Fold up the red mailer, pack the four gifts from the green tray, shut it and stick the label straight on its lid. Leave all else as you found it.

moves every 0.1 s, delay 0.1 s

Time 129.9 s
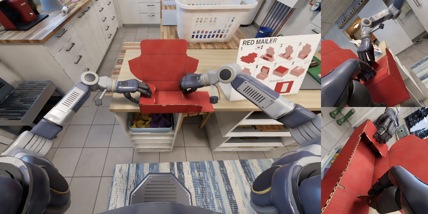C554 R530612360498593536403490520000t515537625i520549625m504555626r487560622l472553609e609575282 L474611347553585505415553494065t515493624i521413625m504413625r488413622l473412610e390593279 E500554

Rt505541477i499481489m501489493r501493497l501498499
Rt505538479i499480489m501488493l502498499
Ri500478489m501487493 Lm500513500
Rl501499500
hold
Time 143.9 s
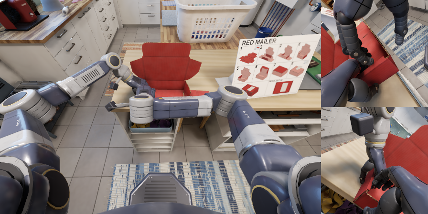C554 R476605337497597525495475597052t515513624i520581625m504580625r488581622l472582609e555577315 L470621356494600500400494504004t516449620i521430625m504429623r488430620l472412610e398569302 E500554

hold
hold
R502520501
R502523501
Ri501499501
hold
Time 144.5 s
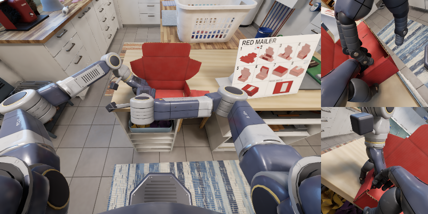C554 R476606338496596526495473596053t515513624i521581625m504580625r488581622l472582609e555577315 L470621356493600501400493503004t516449620i521430625m504429623r488430621l472412610e398569303 E500554

hold
Ri501498502
R501522501
R500523501 Lm501508497r501505499
R500525501
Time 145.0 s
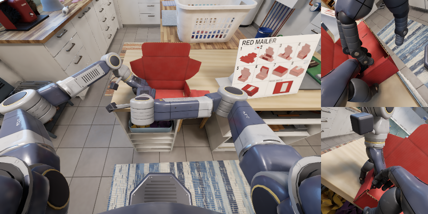C554 R476606338496596527495473596053t515513624i521581625m504580625r488581622l472582609e555578315 L470621356493600501400493503004t516449620i521430625m504429624r488430621l472412610e398569303 E500554

hold
Ri502498501
hold
Ri502497501
R500524502
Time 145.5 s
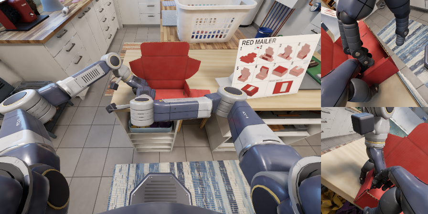C554 R476606338496596527496472596053t515513624i521582625m504580625r488581622l472582609e555578315 L470621356493600501400493503004t516449620i521430625m505429623r488430621l472412610e398569303 E500554

hold
R501518501t500494500i501503502m500507500r500506500l500507500e502499501
R504499499t500487500i501512501m500513500r500513500l500512498e500492503
R511482496t500488500i501513501m500512500e504487504
R526475493i500510499l500505498e519489501
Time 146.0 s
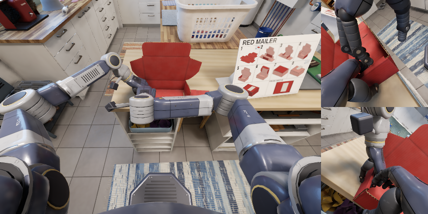C554 R479602335498597522495478597074t515503625i522592627m504591625r488592622l472592608e556574314 L471621355494600500400494504004t516449620i521430625m505430623r488430621l472412610e398569301 E500554

R541477488i499502499e533493497
R544476490498500500500e537492495 Lt501480488
R538473496497499500500e537477496
R528465504496499499500e533458499
R520457510494499499500e527445498
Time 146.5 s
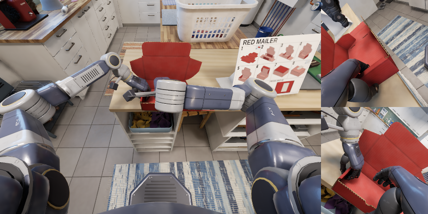C554 R499584333499599517494483598078t515500624i522594626m504593625r488594622l473592608e574563313 L470620355494600500400494503004t516449620i521430625m505430623r488430621l472412610e397569301 E500554

R516454512493498499500e524438492
R516454512494498499500e522441487
R516454512494499499500e516454487
R516455512493499500500e510472490
R516454513493498500500e504480493 Lt502479489i499516496
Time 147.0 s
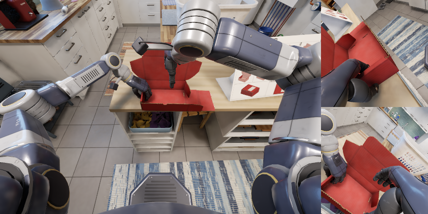C554 R508559340499600504491496599078t515500624i521594626m504593625r488594622l473592608e584538307 L470621355494600500400494503004t516449620i521430625m505430623r488430621l472412610e398569301 E500554

R515459517495499499500e500482495
R510473529497502499500e493487500
R505486541499505500500e487491504 Lt503478488i499517495m499509497
R502492548500506500500e483493506
R501493550501506500500e478497509
